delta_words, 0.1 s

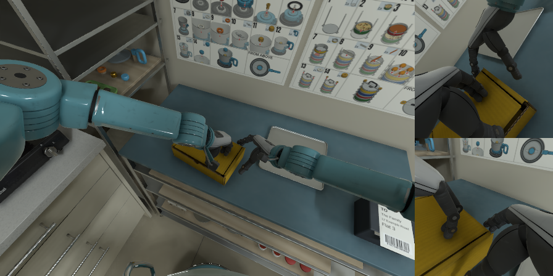R 116 566 365, -59 81 5, 9 0 100, 96, tips 15 -12 123, 21 105 125, 4 106 125. L 32 538 338, -6 100 -5, -70 -8 -71, 57, tips 15 -11 124, 21 -83 125, 5 -83 125. Base. Head 0 52. Camera 622, 0 79 62, 100 0 0

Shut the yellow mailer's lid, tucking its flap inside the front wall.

R right 0 close 1t500500500i500501500m500500500 L down 4 near 1 tipaway 0 open 1t500500500i500500500m499499500 B500500500 E501500
